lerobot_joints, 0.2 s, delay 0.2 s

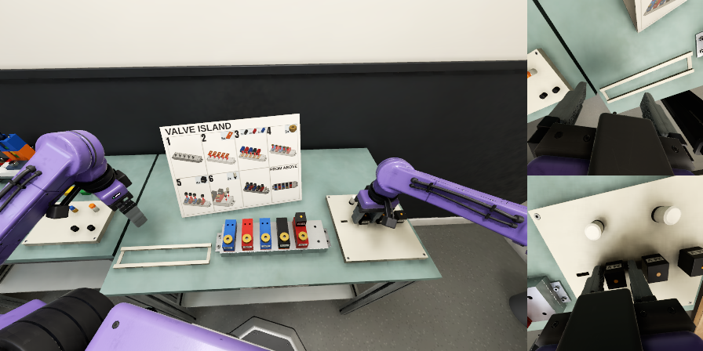R joints 99 46 67 97 -60 -87 59, 521 -211 34, 0 0 -100, 28 -96 1, 42. L joints 135 115 62 132 -36 -146 61, 311 436 148, 0 0 -100, -32 -95 0, 92. Torso joints 718. Base. Head 14 49. Camera 126 19 612, 64 16 -75, 25 -97 0
{"right_j1.pos": 99.5, "right_j2.pos": 45.8, "right_j3.pos": 66.8, "right_j4.pos": 97.4, "right_j5.pos": -60.3, "right_j6.pos": -86.9, "right_j7.pos": 58.5, "right_grip.pos": 45, "left_j1.pos": 135.1, "left_j2.pos": 115.1, "left_j3.pos": 61.8, "left_j4.pos": 132.3, "left_j5.pos": -35.6, "left_j6.pos": -146.2, "left_j7.pos": 61.0, "left_grip.pos": 98, "t1.pos": 718.1, "forward.pos": 0.0, "left.pos": 0.0, "turn_left.pos": 0.0, "pan.pos": 14.3, "tilt.pos": 48.6}

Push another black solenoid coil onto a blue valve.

{"right_j1.pos": 99.4, "right_j2.pos": 45.8, "right_j3.pos": 66.8, "right_j4.pos": 97.4, "right_j5.pos": -60.4, "right_j6.pos": -86.8, "right_j7.pos": 58.5, "right_grip.pos": 2, "left_j1.pos": 135.1, "left_j2.pos": 115.1, "left_j3.pos": 61.8, "left_j4.pos": 132.3, "left_j5.pos": -35.5, "left_j6.pos": -146.2, "left_j7.pos": 61.0, "left_grip.pos": 98, "t1.pos": 718.2, "forward.pos": 0.0, "left.pos": 0.0, "turn_left.pos": 0.0, "pan.pos": 14.2, "tilt.pos": 48.6}
